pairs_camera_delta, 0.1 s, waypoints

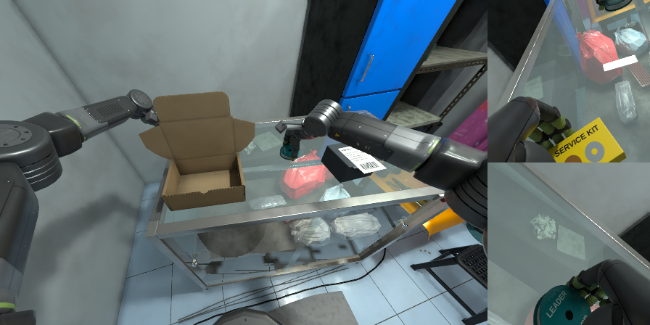R 178 -41 623, 2 72 69, -13 -68 72, 63, tips 16 13 124, 21 95 127, 4 86 125, -12 87 122, -28 89 109. L -221 -58 653, 12 82 56, -82 40 -41, 45, tips 16 -15 125, 21 -75 125, 4 -74 125, -13 -73 121, -28 -71 109. Base. Head 8 32. Camera 424, -3 -72 -69

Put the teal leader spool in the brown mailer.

R: position x=-1 y=-6 z=-7 rotation rx=+0.1 ry=+0.3 rz=-0.3 grip=-14 thumb thumb_x=+0 thumb_y=+13 thumb_z=-1 index index_x=+0 index_y=-4 index_z=+1 middle middle_x=+0 middle_y=-10 middle_z=-1 ring ring_x=+0 ring_y=+0 ring_z=+0 little little_x=+0 little_y=+0 little_z=+0 | L: position x=-4 y=-24 z=-22 rotation rx=-0.1 ry=+0.0 rz=+0.3 grip=-15 thumb thumb_x=+0 thumb_y=-18 thumb_z=-2 index index_x=+0 index_y=+9 index_z=-1 middle middle_x=+0 middle_y=+7 middle_z=-2 ring ring_x=+0 ring_y=+1 ring_z=+0 little little_x=+0 little_y=+0 little_z=+0 | base forward=+0 left=+1 turn_left=+0.0 | head pan=+0.3 tilt=-0.2
